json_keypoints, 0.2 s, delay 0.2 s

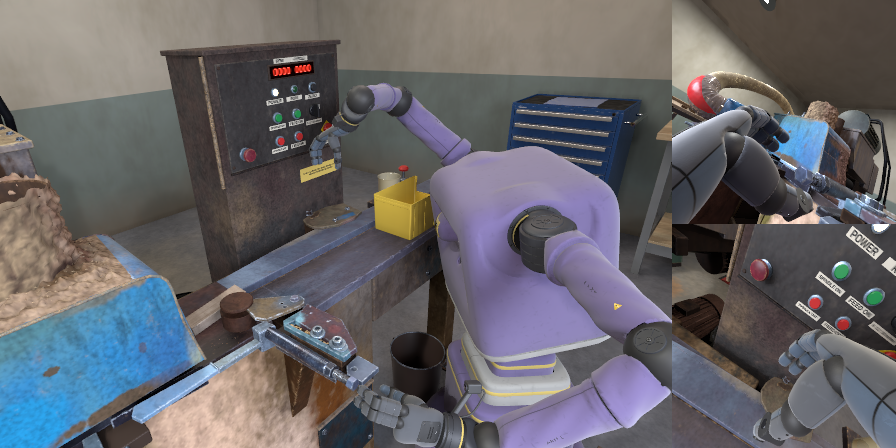R 552 -134 1157, 9 10 -99, 71 -70 0, 66, tips 17 -1 106, 26 81 107, 7 81 107. L 481 487 929, 75 -66 -1, -57 -64 -52, 61, tips 17 -2 105, 26 -79 106, 7 -79 106. Camera 529 1010 1496, 1 -91 -42, -100 2 -5
{"right": {"points": [541.4, -145.5, 1276.0, 521.3, -103.8, 1157.2, 582.5, -164.3, 1156.8], "thumb": [16.9, -0.6, 105.8], "index": [26.3, 81.0, 106.9], "middle": [7.2, 81.0, 106.9]}, "left": {"points": [391.2, 566.7, 930.7, 457.9, 461.4, 908.0, 504.3, 513.0, 950.2], "thumb": [17.0, -1.7, 105.2], "index": [26.3, -78.5, 106.2], "middle": [7.2, -78.5, 106.2]}}

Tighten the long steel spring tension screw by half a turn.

{"right": {"points": [540.5, -145.9, 1276.5, 520.5, -104.2, 1157.7, 581.7, -164.8, 1157.3]}, "left": {"points": [392.1, 564.1, 926.6, 458.6, 458.7, 904.0, 505.0, 510.0, 946.0], "thumb": [16.9, -2.0, 105.2], "index": [26.3, -79.1, 106.2], "middle": [7.2, -79.1, 106.2]}}
